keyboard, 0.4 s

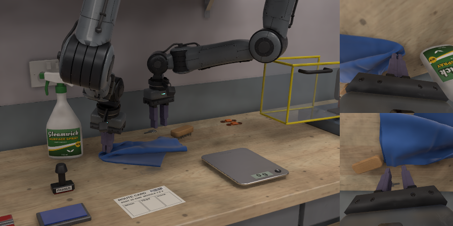R -38 444 1363, 0 100 0, -79 0 -62, 30. L -192 472 1211, -10 96 26, -97 -15 19, 3. Base. Camera 510, 0 29 96, 100 0 0

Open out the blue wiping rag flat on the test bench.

R> a19 f32 s8 e5 L> x3
